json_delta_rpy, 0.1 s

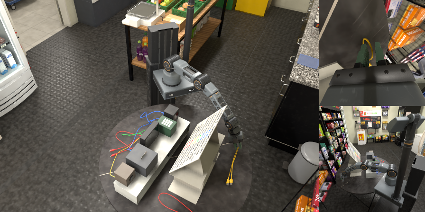R 733 236 58, 47 18 -86, 46 78 42, 19. Base. Camera 1545 -642 1535, -66 24 -72, 33 94 1

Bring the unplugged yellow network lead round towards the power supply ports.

{"arm": {"position": {"x": 0.5, "y": -0.2, "z": -1.8}}}
